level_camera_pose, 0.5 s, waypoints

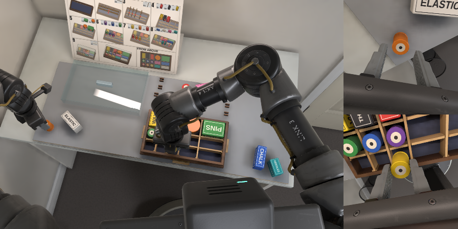R -10 1023 277, 0 100 0, 99 0 -17, 30. L -461 1033 370, 0 100 0, 58 0 -82, 44. Base. Camera 1113, -1 93 36, 100 1 0
R498756319500600500599500483030 L385758342500600500558500418044 B500500500

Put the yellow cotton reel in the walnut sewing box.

R498757319500600500599500483026
